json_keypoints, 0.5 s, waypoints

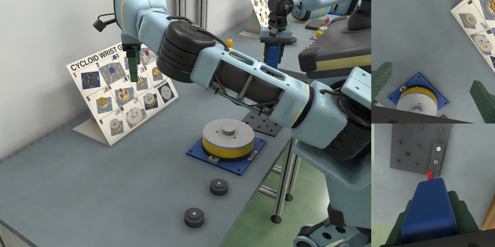R 397 -355 192, 0 -1 -100, 91 41 0, 42. L 618 188 302, 0 0 -100, 60 -80 0, 110. Base. Camera 12 855 688, 46 -70 -54, -84 -54 0
{"right": {"points": [396.5, -354.0, 311.9, 368.6, -367.5, 192.0, 424.9, -341.9, 191.9]}, "left": {"points": [618.3, 188.5, 421.6, 657.1, 136.1, 301.8, 579.6, 239.8, 301.3]}, "base": [0.0, 0.0, 0.000]}

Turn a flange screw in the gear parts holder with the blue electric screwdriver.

{"right": {"points": [398.0, -354.7, 319.6, 374.7, -366.5, 199.7, 421.6, -344.4, 199.6]}, "left": {"points": [618.2, 188.7, 421.5, 657.0, 136.2, 301.8, 579.5, 240.0, 301.3]}, "base": [-0.5, -0.2, 0.000]}
